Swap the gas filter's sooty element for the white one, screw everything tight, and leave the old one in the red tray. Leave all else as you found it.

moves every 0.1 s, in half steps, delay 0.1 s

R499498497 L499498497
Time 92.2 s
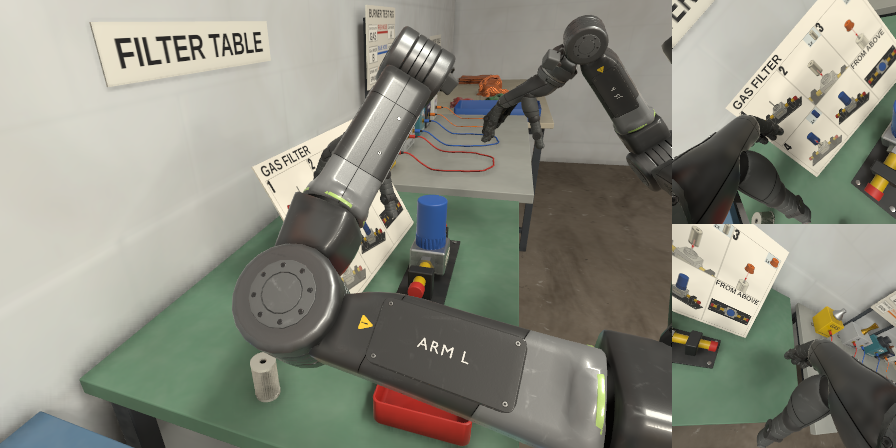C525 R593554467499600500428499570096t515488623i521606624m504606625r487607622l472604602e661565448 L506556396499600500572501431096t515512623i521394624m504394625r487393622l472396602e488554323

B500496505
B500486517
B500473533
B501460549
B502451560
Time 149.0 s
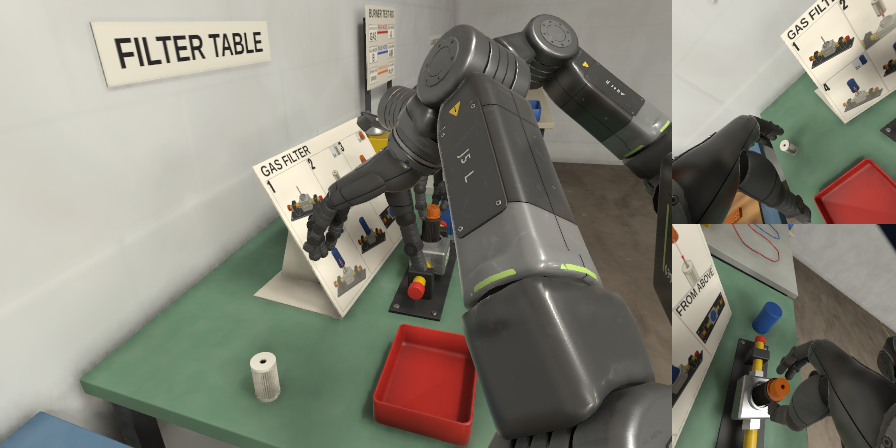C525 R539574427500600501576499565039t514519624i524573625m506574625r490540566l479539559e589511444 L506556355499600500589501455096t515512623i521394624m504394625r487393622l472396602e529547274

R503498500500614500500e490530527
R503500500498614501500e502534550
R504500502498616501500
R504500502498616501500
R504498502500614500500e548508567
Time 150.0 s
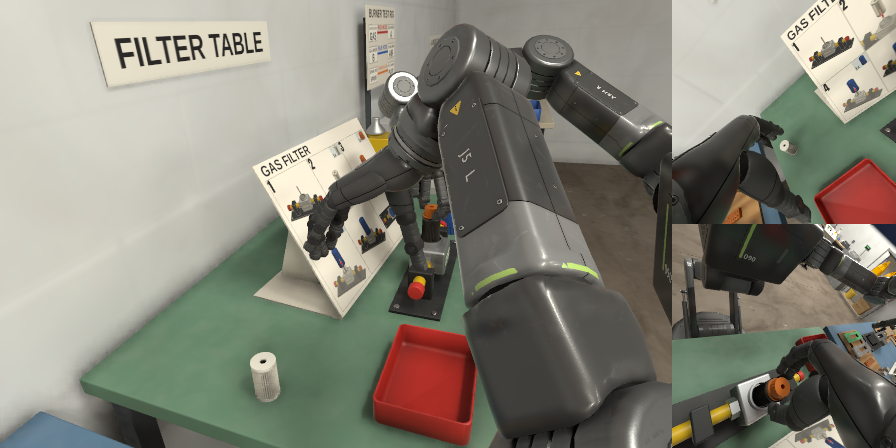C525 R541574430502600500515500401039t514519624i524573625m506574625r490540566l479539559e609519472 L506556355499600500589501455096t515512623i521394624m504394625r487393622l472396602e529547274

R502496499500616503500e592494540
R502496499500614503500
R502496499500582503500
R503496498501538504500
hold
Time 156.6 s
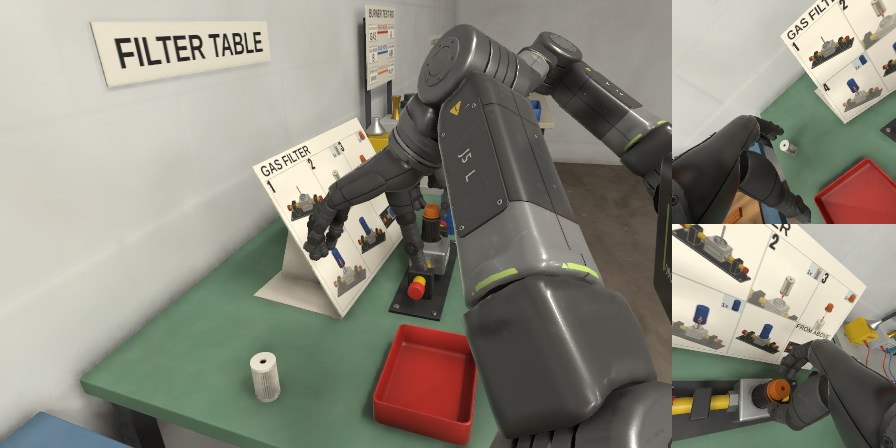C525 R541574425498600500455499589039t515520624i524574625m506574625r490540565l478540557e601513462 L506556355499600500589501455096t515512623i521394624m504394625r487393622l472396602e529547274

R503496500500616500500l501500502e454458405
R502496499500618500500l501499502
R501498502500616500500
R501500502499614498500e456520463
R502498503500614500500
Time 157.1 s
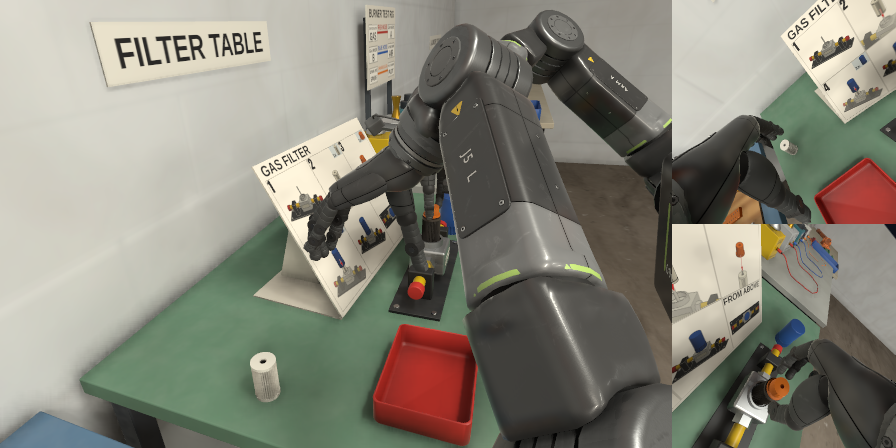C525 R539573426499600501544500590039t515520624i524574625m506574625r490540566l479539560e592510447 L506556355499600500589501455096t515512623i521394624m504394625r487393622l472396602e529547274

R504496502500616500500
R506496501500614500500
R504498502500616500500
R504500502500614500500e504526539
R502500503500616500500
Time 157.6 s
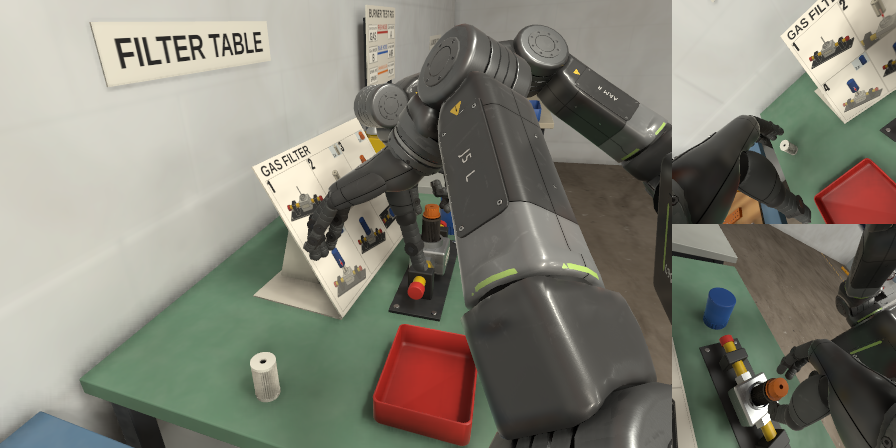C525 R539573428501600501600499500039t515520624i524574625m506574625r490540566l479539560e587516448 L506556355499600500589501455096t515512623i521394624m504394625r487393622l472396602e529547274

R501500502498616501500
R503498500498616501500e548510571
R506498501498614501500e562516583
R504498502498616501500e578514585
R504498502500616503500e588506575
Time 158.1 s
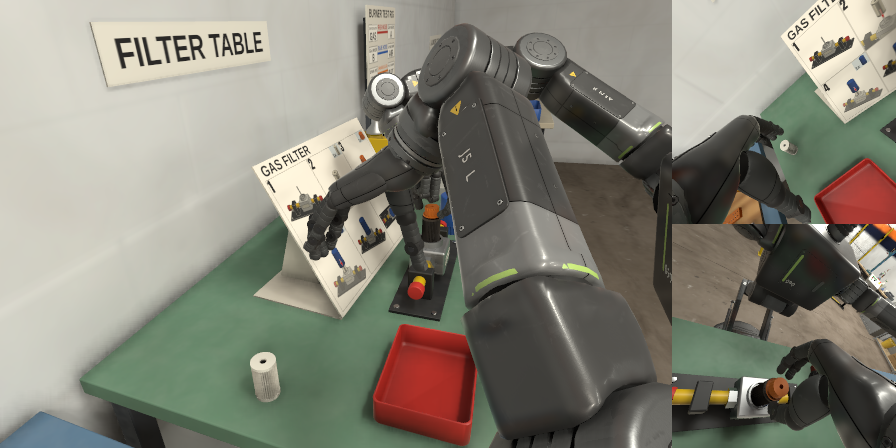C525 R540574430502600500553499415039t515520624i524574625m506574625r490540566l479539560e600519466 L506556355499600500589501455096t515512623i521394624m504394625r487393622l472396602e529547274

R503498500501616502500e595500565
R504498499501616502500e593500554
R503496498500616503500
R503496498501614504500
R503496498501582504500
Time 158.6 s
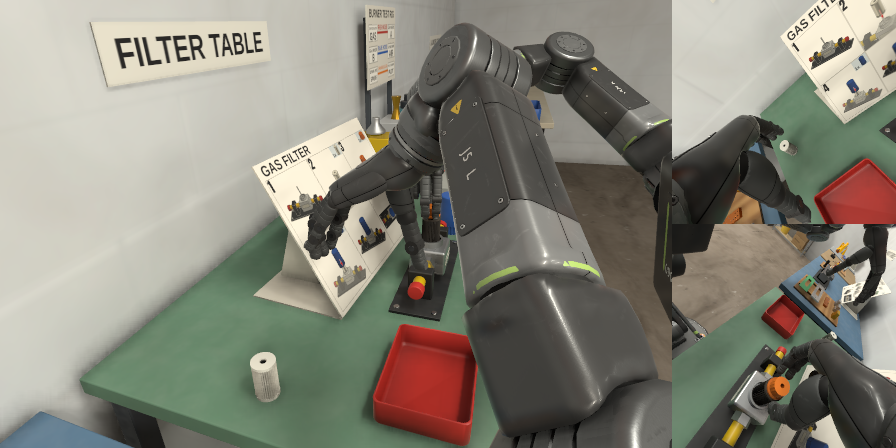C525 R542574430502600499464500407039t515520624i524574625m506574625r490540566l479539560e618517476 L506556355499600500589501455096t515512623i521394624m504394625r487393622l472396602e530547274

R503496498501538504500
R502498499500508503500
hold
hold
R503498498t500504500i500497500m500496500e499508506
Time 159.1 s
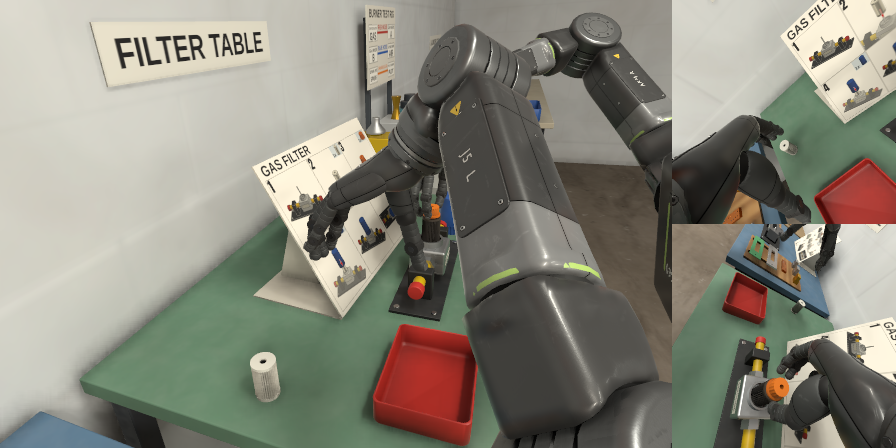C525 R543574429501600498433499426039t515520624i524574625m506574625r490540566l479539560e626511474 L506556355499600500589501455096t515512623i521394624m504394625r487393622l472396602e529547274

Rt500505500i500496500m500495500e497514510
R503498498t500505500i500496500
R503498498500498500500t500504500i500496500m500495500e496512508
R503498498500496500500t500504500i500496500m500495500e495516511
R504498499500496500500t500504500i500496500e495518511
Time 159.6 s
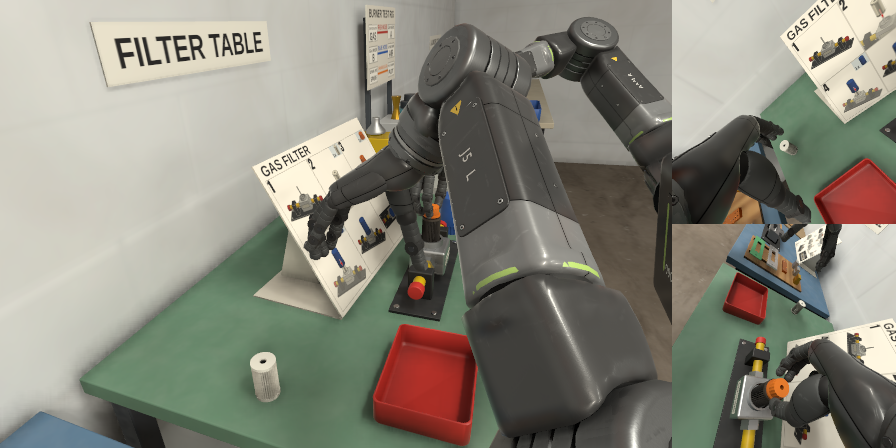C525 R543574428500600499434499425027t515526624i524568625m506568625r490540566l479539560e626514477 L506556355499600500589501455096t515512623i521394624m504394625r487393622l472396602e529547274

R502498499500494500500t500499500i500496500m500495500e494516509
R502498499500490500500t500499500i500496500m500495500e490518510
R502498499500478500500i500496500m500501500e482526513
R503500500500460500500i500496500m500502500
R501500502500430500500i500495500
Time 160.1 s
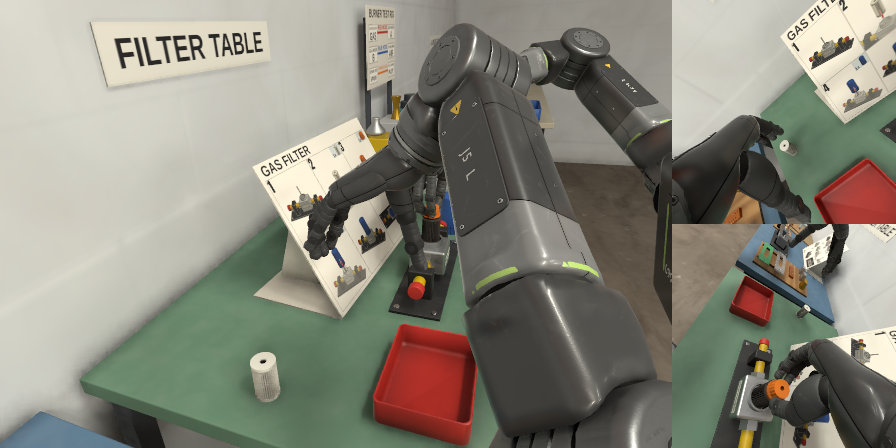C525 R543573429501600499443499418023t515525625i524563625m506565626r490540566l479539560e622520479 L506556355499600500589501455096t515512623i521394624m504394625r487393622l472396602e529547274

R498500501500402500500t500504500i500499500m500498500
R500498500500386500500t501509498i499496498m500495498r500501499l500501498
R502498499500382500500t501515496i498493497m500492497r500500497l500500497e401524458
R502498499500382500500t501518495i498490497m500492497l501500497
R503498498500382500500t500516495r500500497l501500497e412506435
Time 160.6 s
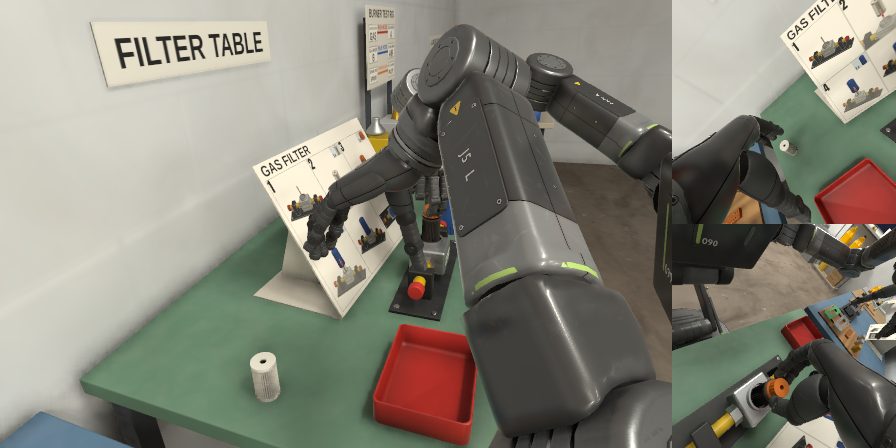C525 R541574430501600499518499402021t516528624i524564625m506564625r490540565l479539558e605528476 L506556355499600500589501455096t515512623i521394624m504394625r487393622l472396602e529547274

R503498498500384500500t500516495i498489497r500500497
R502498499503384500500l500500498
R502498499503390500500t500517495r500500497l500500498e451466422
R502498499503400500500e474426408
R503496500503400500500r499500497l500501498e490414404
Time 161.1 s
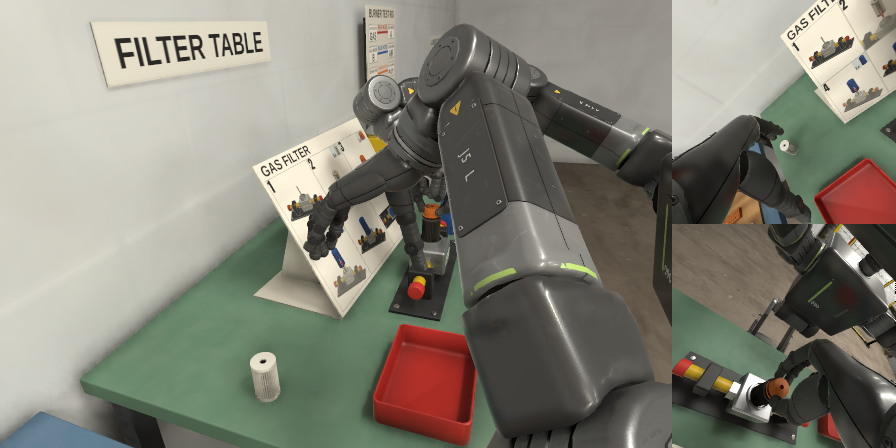C525 R539574429501600500593499462020t516528624i524563626m506563625r491540561l479539555e588527460 L506556355499600500589501455096t515512623i521394624m504394625r487393622l472396602e529547274

R503496500503392500500e496436422
R503496500501384502500
R503496500501382502500r500501499l500501498e514470482
R500496500501382502500
R500496500501382502500
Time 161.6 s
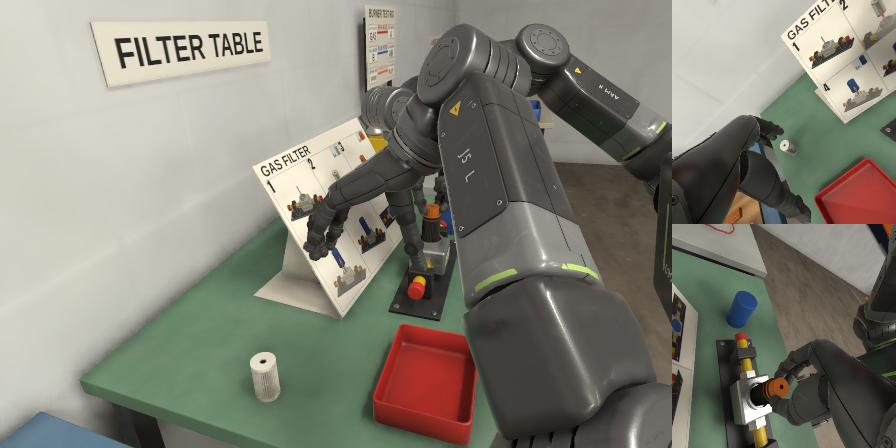C525 R539573427501600500584499554020t516528624i524563626m506563625r490540558l478540552e588513446 L506556355499600500589501455096t515512623i521394624m504394625r487393622l472396602e529547274

R502498499500382503500t499516495r500501499l500501499e540478528
R502498499500382503500
R502498499500380503500
R502498499500382503500r500502499e559500566
R503498498500380503500
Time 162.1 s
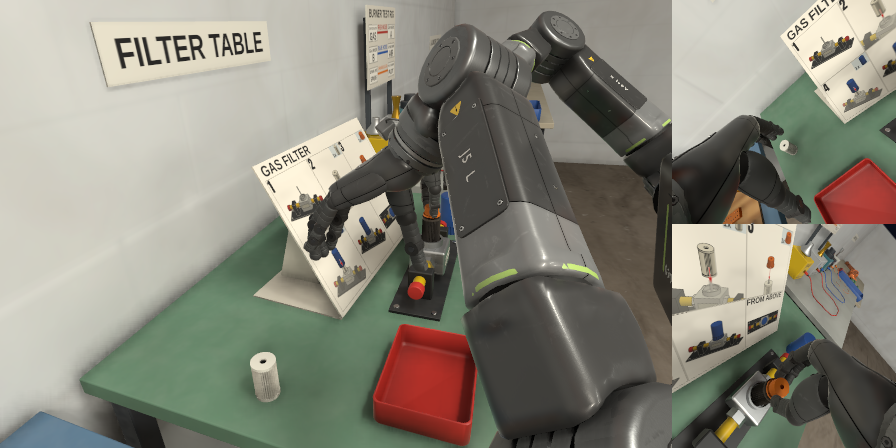C525 R540573425500600500499500600020t514529624i524563626m506563625r490541557l478542551e597509454 L506556355499600500589501455096t515512623i521394624m504394625r487393622l472396602e529548274

R503498498500382503500
R503498498498382501500e574544590
R503498498498380501500
R503498498498384501500t503516496i499490497m500491497e570564578
R503498498498388501500
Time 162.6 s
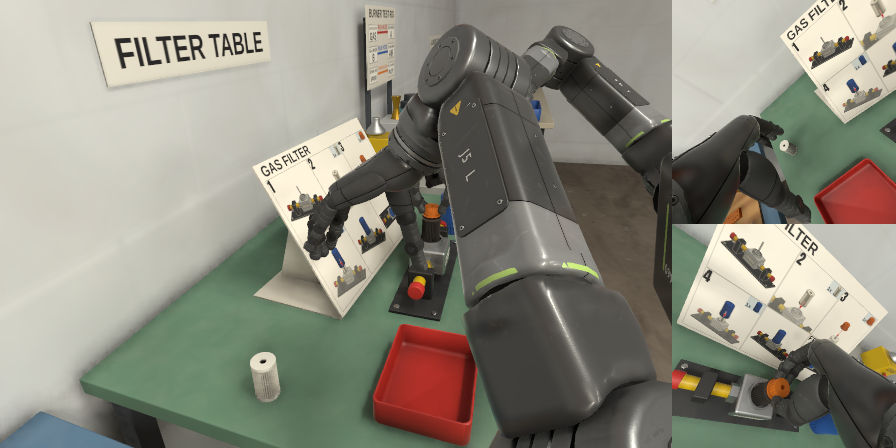C525 R542573426500600500413500550019t513529624i524563626m506564625r490543556l478542550e614517474 L506556355499600500589501455096t515512623i521394624m504394625r487393622l472396602e529547274

R503498498498392501500
R503498498498396501500
R502498496498404501500e503574532
R503498498498434501500
hold
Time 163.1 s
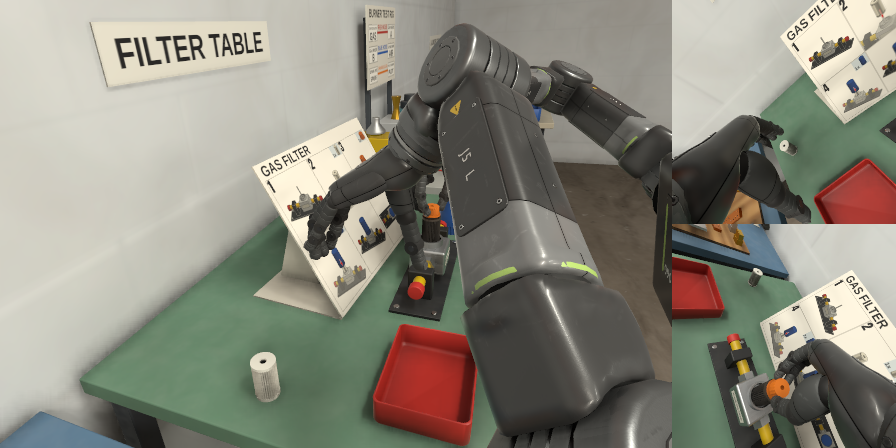C525 R543573428500600499408500462019t514529624i524562626m506563625r490543556l478542550e623534487 L506556355499600500589501455096t515512623i521394624m504394625r487393622l472396602e529548274

hold
hold
hold
Rt502509497i499495498m499495498
R503500498500502500500t500501500i500499500m500499500
R503498498500506500500t500499500i500501500m500501500
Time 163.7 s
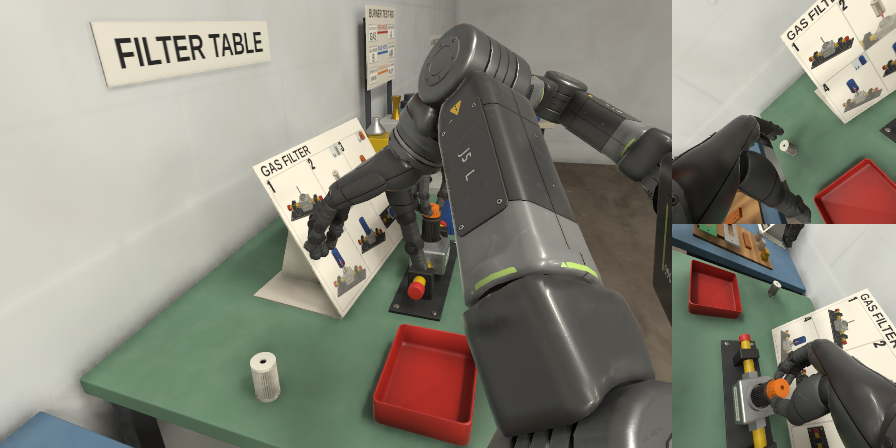C525 R543573428500600499413499451020t513528624i524562625m506563625r490543556l478542550e623537488 L506556355499600500589501455096t515512623i521394624m504394625r487393622l472396602e529547274

R502498499500514500500t500499500i500502500m501502500
R503498498500534500500t501498500i500502500m500502500
R503498498500554500500t501498500i500503500m500503500
R502498499502578499500t501493500i500509500m500508500r500499502l500499501
R500498500502596499500t501494500i499509500m500509500r500498506l501498505
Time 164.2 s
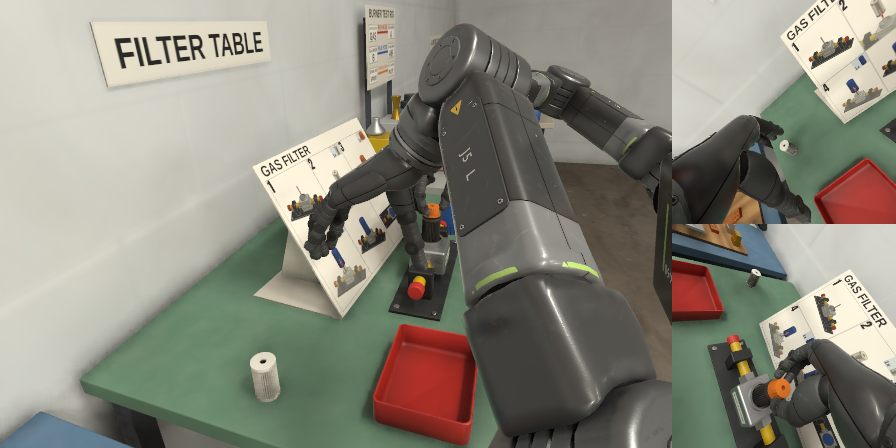C525 R543573427500600498403500477026t514525624i524566626m506567626r490543556l478542550e623535487 L506556355499600500589501455096t515512623i521394624m504394625r487393622l472396602e529547274

R500496500503608500500m500506500r500499505l500498504
R502498499501612502500r500499503l501499506e441432439
R502498499501616502500r500500502l500499504
R500498500503618500500t501500500l501499504
R502498499502618499500r500500502l500500502e423454413
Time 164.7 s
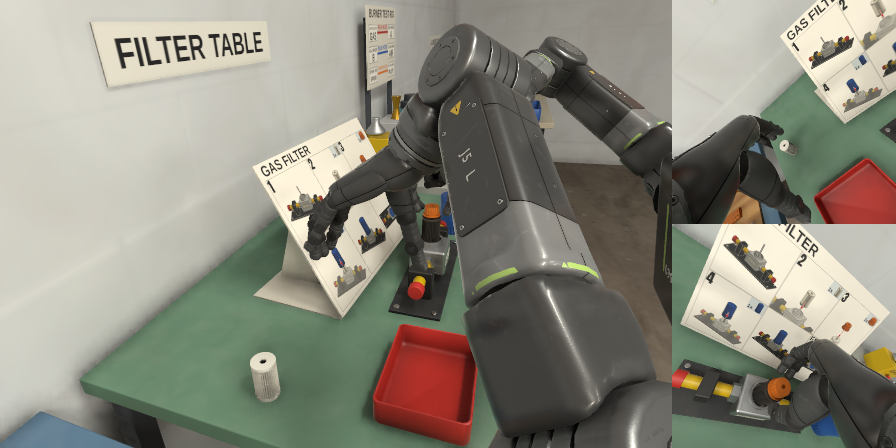C525 R542573425499600499432500573040t514520624i523574626m506574626r490541562l479539558e608518471 L506556355499600500589501455096t515512623i521394624m504394625r487393622l472396602e529547274

R503498500502618499500r500500502e437446402
R503498500502616499500l500500501e453440396
R504496502502616499500r500500502e455462407
R504496502502616499500
R502498503500616500500
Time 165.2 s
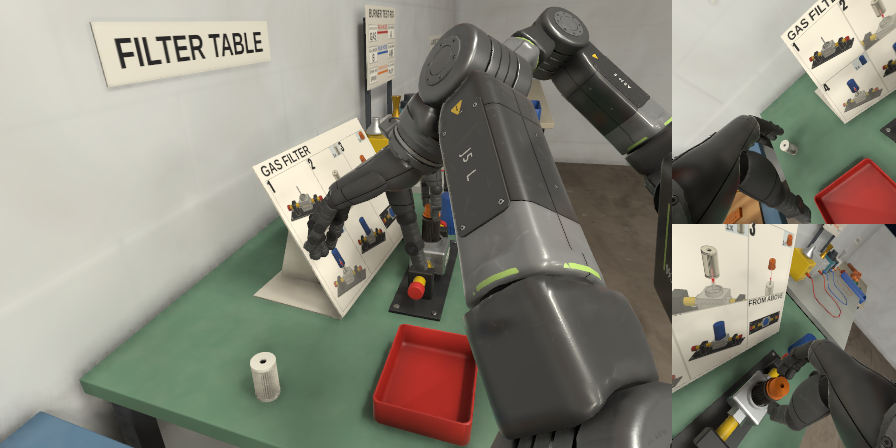C525 R540573425499600501517499599040t515520624i523574626m506574626r490541565l479539560e597508452 L506556355499600500589501455096t515512623i521394624m504394625r487393622l472396602e529547274

R501498502500616500500r500499501e458518466
R503498500500616500500
R504498499500614500500
R504500502500614500500
R502498503500614500500
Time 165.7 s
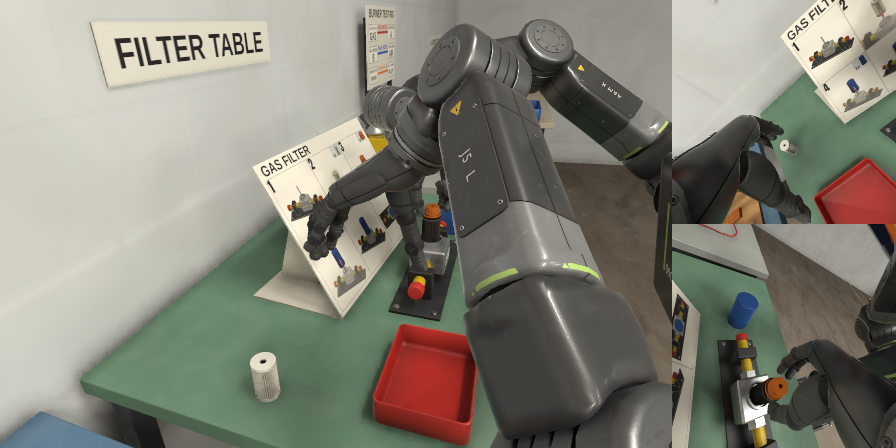C525 R539573427500600501593499537040t515520624i523574626m506574626r490540566l479539560e588512444 L506556355499600500589501455096t515512623i521394624m504394625r487393622l472396602e529547274

R502498503498614501500e507526544
R503498500498614501500
R504498502498614501500
R503496500500616500500e549508568
R503498500500616500500e562518583
